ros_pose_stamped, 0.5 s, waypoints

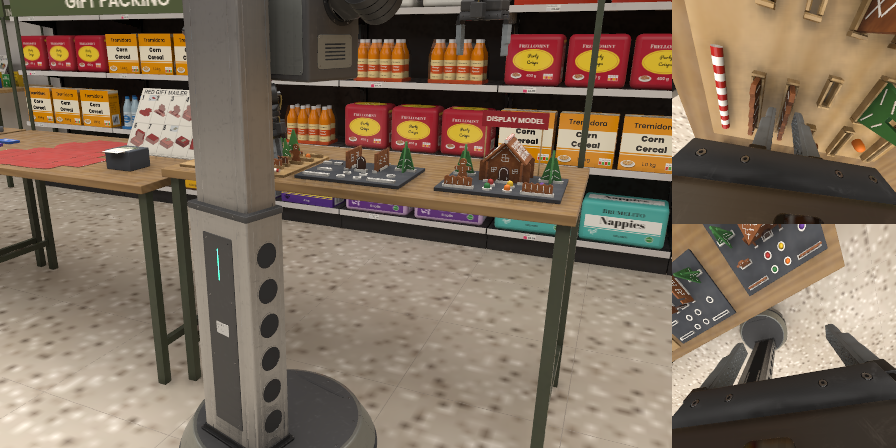R 423 -341 1248, 0 0 -100, 0 -100 0, 110. L 393 376 891, 4 -17 -98, 97 26 -1, 24. Base. Camera -990 -1055 1285, 73 61 -31, 64 -76 0
right_pose: {position: {x: 0.4225, y: -0.3414, z: 1.2477}, orientation: {x: 1.000, y: 0.000, z: 0.000, w: 0.000}}
right_gripper: {position: 0.1100}
left_pose: {position: {x: 0.3933, y: 0.3760, z: 0.8907}, orientation: {x: 0.608, y: 0.789, z: -0.055, w: 0.067}}
left_gripper: {position: 0.0237}
base: {forward: 0.0000, left: 0.0000, turn_left: 0.000}

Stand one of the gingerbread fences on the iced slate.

right_pose: {position: {x: 0.4225, y: -0.3412, z: 1.2478}, orientation: {x: 1.000, y: 0.000, z: 0.000, w: 0.000}}
left_pose: {position: {x: 0.3933, y: 0.3760, z: 0.8887}, orientation: {x: 0.608, y: 0.789, z: -0.055, w: 0.071}}
left_gripper: {position: 0.0000}
